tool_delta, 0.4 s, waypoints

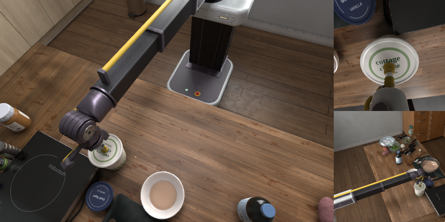R -245 620 191, 0 100 0, -90 0 43, 40. Camera 734, -5 88 47, 100 6 0

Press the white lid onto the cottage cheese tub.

R481498444
